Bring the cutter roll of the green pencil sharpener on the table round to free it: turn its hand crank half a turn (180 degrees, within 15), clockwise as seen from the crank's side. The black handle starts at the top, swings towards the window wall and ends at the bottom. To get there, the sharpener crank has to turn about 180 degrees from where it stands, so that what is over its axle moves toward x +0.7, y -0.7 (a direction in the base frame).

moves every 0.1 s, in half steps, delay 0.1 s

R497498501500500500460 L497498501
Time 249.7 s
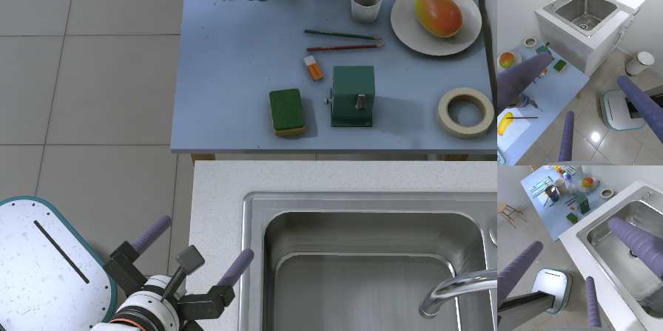C562 R474715334532562572592461493116e385745276 L425712494547561436432479430116e302648516

R502504513499504502460
R509516531500510504460
R518530554502518508460
R527542573502526513467
R531548587500530514500
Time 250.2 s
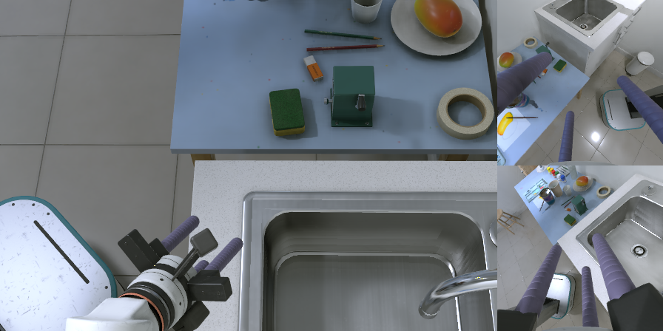C562 R477719340535563569592465485058e387747278 L425712494547561436432478430116e302649516

R531550590502530513500 L496498500
R532550588503530511500
R533548587503532511500
R533550587503532511500
R535550588504532509500
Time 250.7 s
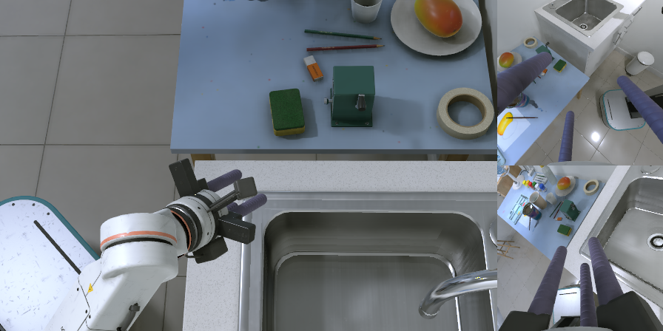C562 R488735367546568558587478456042e395750281 L425712494547561436432478430116e302648516

R536550586505534508500
R534550585505534508500
R535552583505532508500
R535550580507530507500
R534548575507530504500
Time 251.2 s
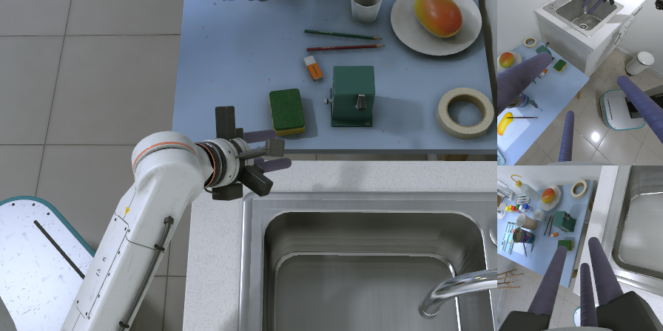C562 R498750391555570545572488431042e411743285 L425712494547561436432478430116e302648516

R532542567507528504500
R530540561507524504500
R527534552506522501500
R521528541504518500500
R520526536504516500500
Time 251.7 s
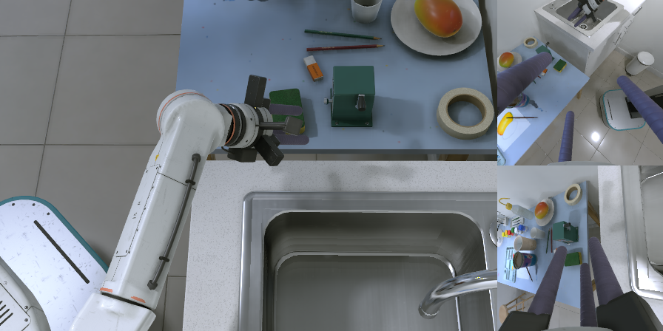C562 R507761407561571536555495417042e430725293 L425712494547561436432478430116e302648516

R522524533504516500500
R523526535503516502500e550400559
R525528539505516503500
R524530541506518501500
R527532540504518500500
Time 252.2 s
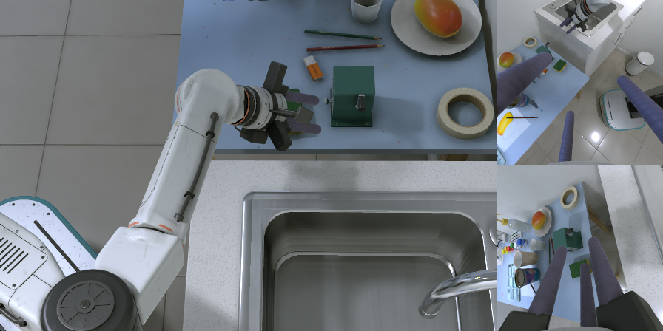C562 R514770418565571528540500408042e443701307 L425712494547561436432478430116e301648516

R534538544507520500500
R540546549509524501500
R548552548509526501500
R557558545510528499500
R558560536508524498500
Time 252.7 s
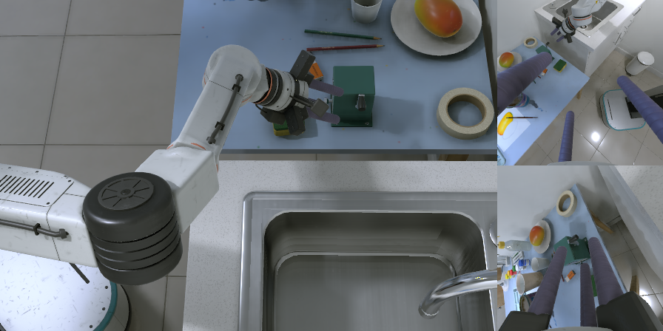C562 R526784431569570518518507402042e455691334 L425712494547561436432478430116e301648516

R555556522506516499500e519522583
R549544509504508498500e512522557
R538532503e509528539
R528524501e506524528
R521514501500500500500e505520519
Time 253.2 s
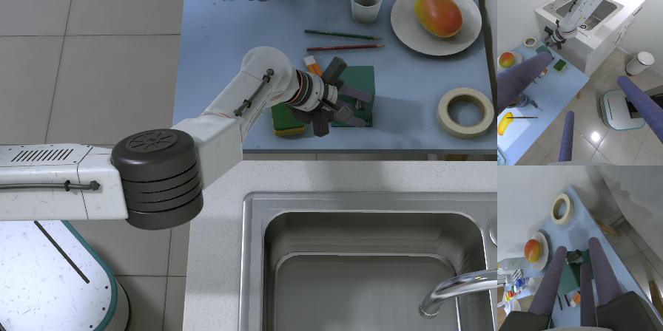C562 R540798436572569513508510401042e460697353 L425712494547561436432478430116e301648516

R512508503e503512518
R506504501e502508513
R503500499
hold
hold
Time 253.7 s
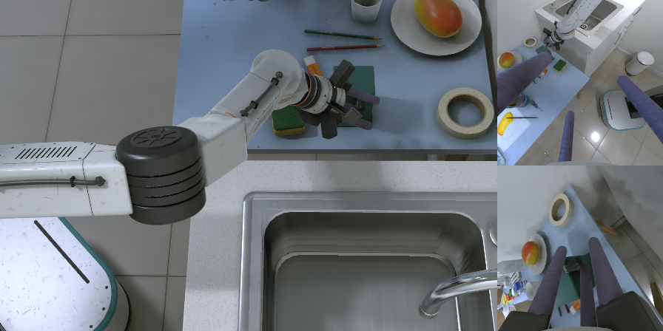C562 R543800437571569513508510401042e461700356 L425712494547561436432478430116e301648516

hold
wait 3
R496494500
hold
hold
hold
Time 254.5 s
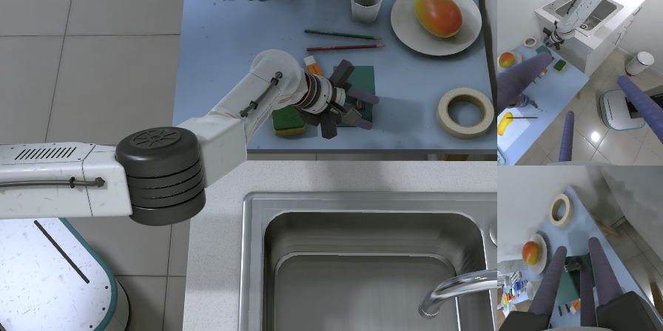C562 R543800437571569513508510401042e460700355 L425712494547561436432478430116e301648516

R494494506500500500476
R494494510
R500494507
R509498501
R517502499
R526508500
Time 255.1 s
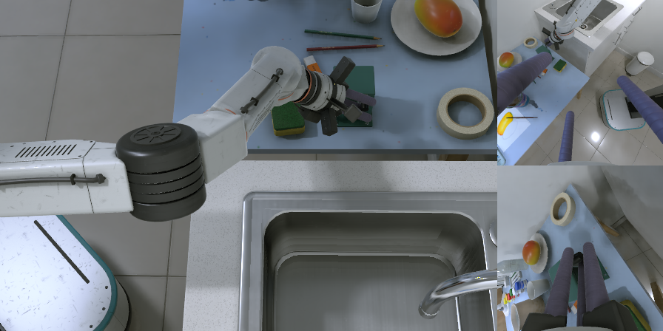C562 R543800438571569513508510401020e461700357 L425712494547561436432478430116e301648516

R532518498
R532524498
R527530498
R522530499
R515532498
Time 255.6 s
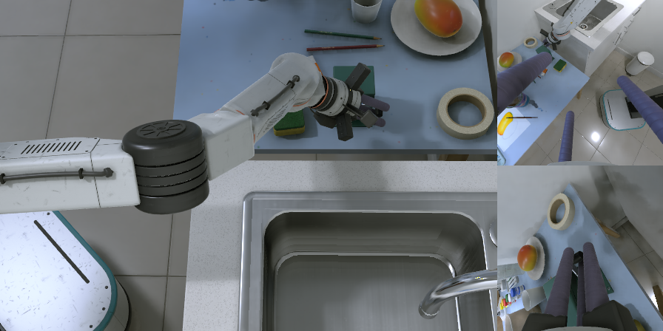C562 R550806438571570513508510401019e461705361 L425712494547561436432478430116e301648516

R508536498
R498536496
R488534497
R478530498
R469522500
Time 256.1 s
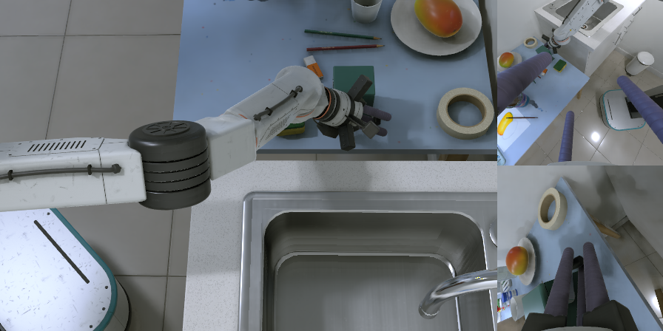C562 R551816438571569513508510401020e461712365 L425712494547561436432478430116e301648516

R465514499
R468508499
R475502499
R481500500
R488498500
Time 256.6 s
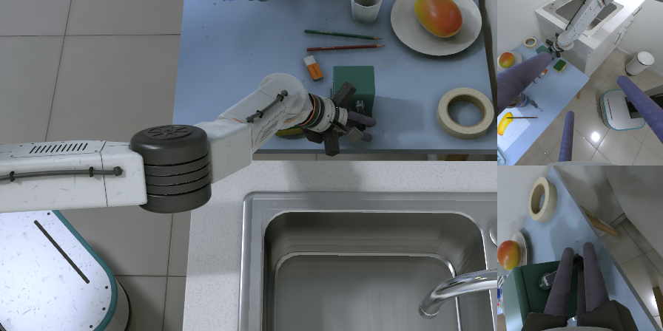C562 R544820438571569513508511401020e461713364 L425712494547561436432478430116e301648516

hold
hold
R498498499500500500516
hold
R498496499
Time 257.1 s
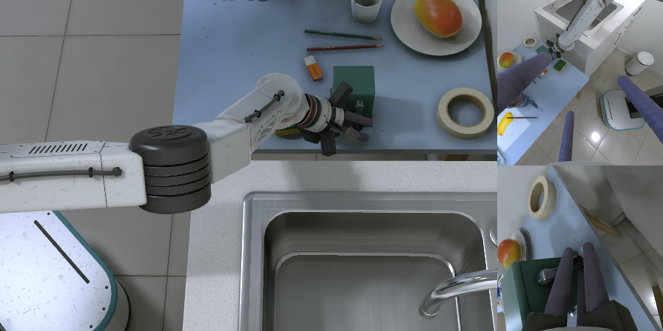C562 R543821438571569513508511401023e461712364 L425712494547561436432478430116e301648516

hold
R496494500
R482482496
R465464492
R447442495
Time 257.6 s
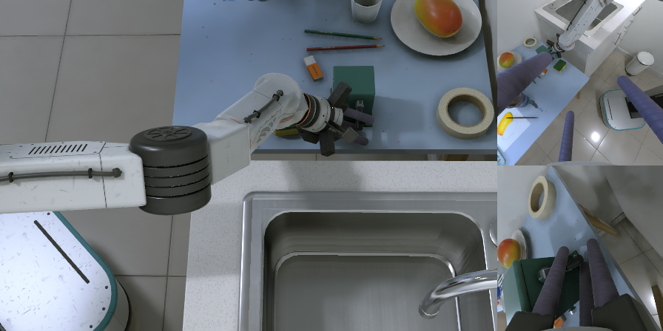C562 R542819438571569513508511401036e461711363 L425712494547561436432478430116e301648516

R433426498
R429416501
R431414502
R440414503
R448422501
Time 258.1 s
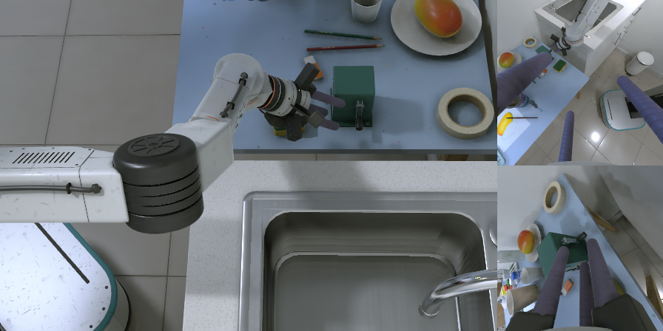C562 R525800437571569514508511401036e460698351 L425712494547561436432478430116e301648516

R462442500
R478462501
R490480501
hold
hold
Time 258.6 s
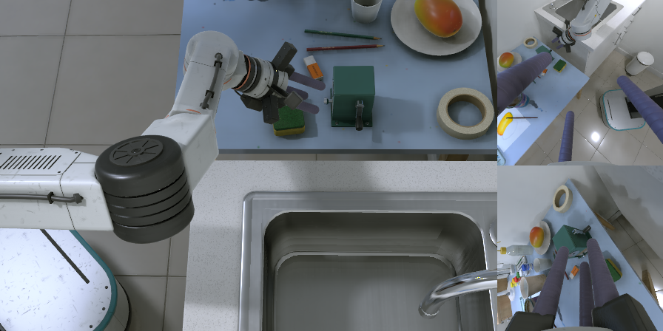C562 R517787438571569513508511401036e458691346 L425712494547561436432478430116e301648516

hold
hold
hold
hold
hold
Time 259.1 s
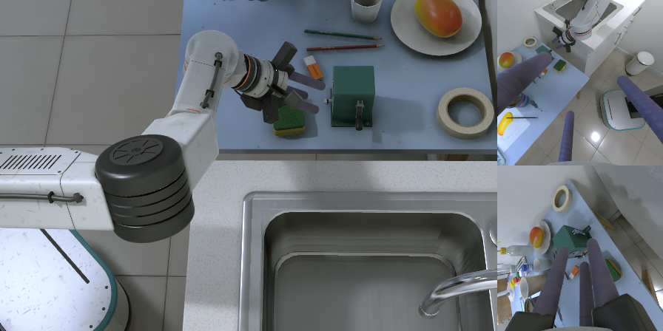C562 R517787438571569513508511401036e458691346 L425712494547561436432478430116e301648516

hold
hold
hold
hold
hold
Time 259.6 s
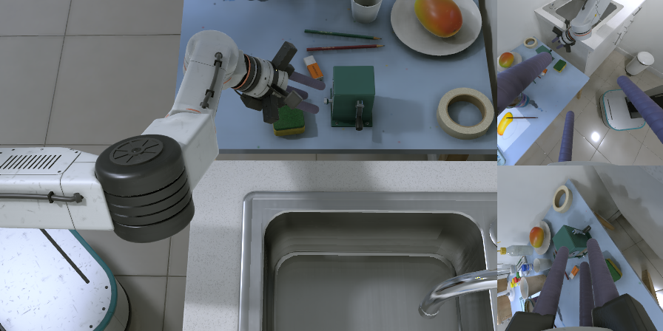C562 R517787438571569513508511401036e458690346 L425712494547561436432478430116e301648516

done
